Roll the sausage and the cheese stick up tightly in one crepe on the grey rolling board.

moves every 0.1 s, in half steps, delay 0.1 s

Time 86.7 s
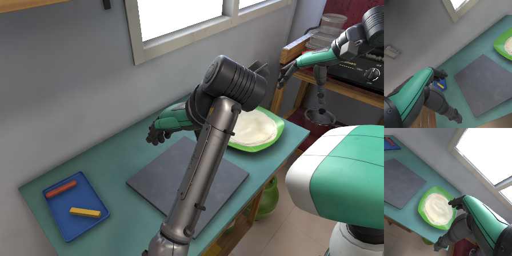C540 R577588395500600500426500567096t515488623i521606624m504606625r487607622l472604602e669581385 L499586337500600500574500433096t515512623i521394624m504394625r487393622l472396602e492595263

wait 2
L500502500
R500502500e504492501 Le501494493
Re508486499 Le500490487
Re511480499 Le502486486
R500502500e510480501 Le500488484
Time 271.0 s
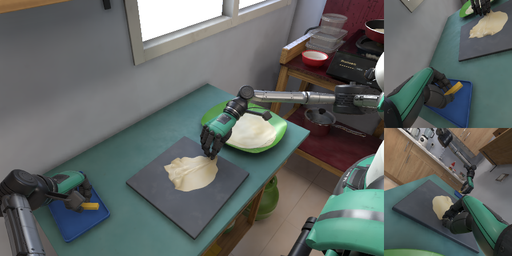C540 R519643387471590469439457433000t515540624i521553626m504552625r487547621l472549609e628606412 L432636338500600501483501401009t516465625i521440625m504442625r488444621l472445610e481581254

R501498501491500508500 L555478532504518499500e500492500
R503500500491500508500 L568482541506518498500r500503499
R503498500491500508500 L578482543506518498500
R501500499491500508500 L585488545504518496500
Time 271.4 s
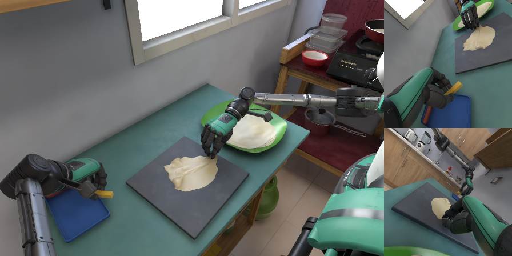C540 R519642387466586463442450436000t515540624i521553626m504552625r487547621l472549609e629608411 L443631344501600505471505405009t516464624i521439625m504442625r487444622l472445610e481579253

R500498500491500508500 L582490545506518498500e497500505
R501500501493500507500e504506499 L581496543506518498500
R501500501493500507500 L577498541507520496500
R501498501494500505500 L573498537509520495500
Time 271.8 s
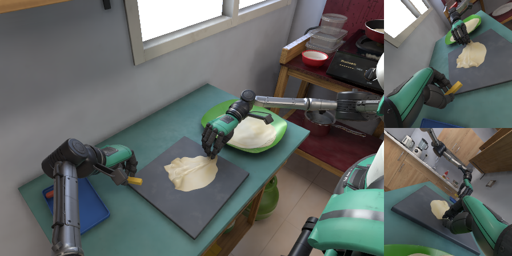C540 R520642387461582458445443439000t515540624i521553626m504552625r487547621l472549609e630610409 L461629354504600508458509410009t516464624i521439625m504442625r487445622l472445610e481580254

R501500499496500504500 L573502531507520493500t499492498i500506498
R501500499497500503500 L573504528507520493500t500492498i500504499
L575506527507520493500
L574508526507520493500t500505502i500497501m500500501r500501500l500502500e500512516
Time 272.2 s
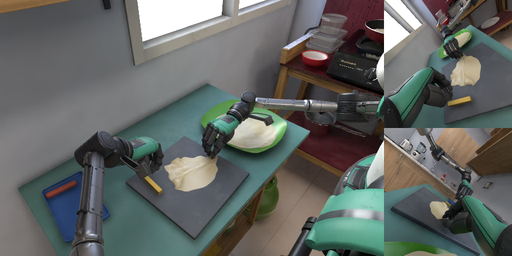C540 R520642387458579455447439441000t515540624i521553626m504552625r487547621l472549609e631612409 L477629361509599513445516418000t515457622i521444624m504445624r487446621l472445610e481583258

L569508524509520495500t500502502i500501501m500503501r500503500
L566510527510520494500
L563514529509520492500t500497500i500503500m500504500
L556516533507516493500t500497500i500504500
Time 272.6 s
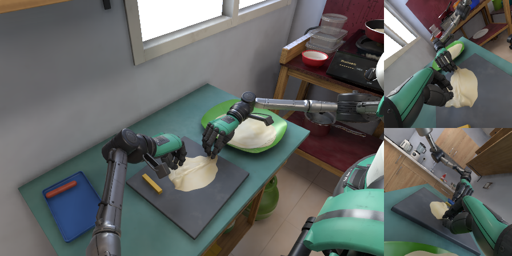C540 R520642387458579455447438442000t515540624i521553626m504552625r487547621l472549609e631612408 L491631366515598516436522427000t515460624i521443625m504446625r487448621l472446610e481586262

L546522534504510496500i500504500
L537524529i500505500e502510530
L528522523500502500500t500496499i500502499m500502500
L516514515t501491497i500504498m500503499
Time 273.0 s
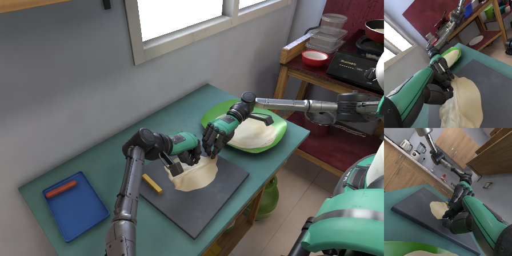C540 R520642387458579455447439442000t515540624i521553626m504552625r487547621l472549609e631612409 L502635373521596518430528435000t515458625i521446626m504449625r488449621l472447610e482591269

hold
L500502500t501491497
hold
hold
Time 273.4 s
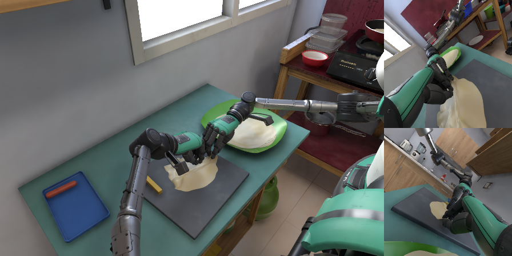C540 R520642387458579455447439442000t515540624i521553626m504552625r487547621l472549609e631612409 L505638376521596518429528435000t515456624i521446626m504450625r488449621l472447610e483591271

L496494498t500494498m501501499r500499500
L490490495499500501500t500498499i500503499m500499499r500498500l500499500
L481486490496500504500t500508500i500496499m500493499r500492501l500493500
L474482486497500505500t500505500i500499500m500496500r500496501l500496500
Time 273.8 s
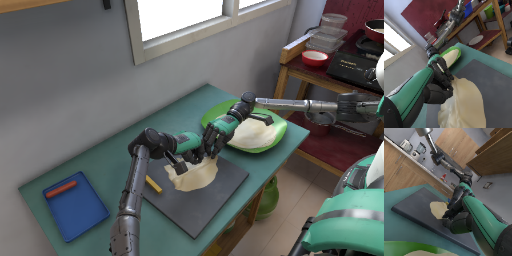C540 R520642387458579455447438442000t515540624i521553626m504552625r487547621l472549609e631612409 L505637376520596518429527435000t515456624i521446626m504450625r488449621l472447610e483591271

L468482483495500507500t500509500i500494500m500492501r500493500l500493500
L466484482494500505500t500504501i500497501m500496501r500497500l500497500
L461486481494500505500t500508500i500492500m500492500r500492500l500494500
L457490479493500507500t500503500i500498500m500497500r500498500l500498500
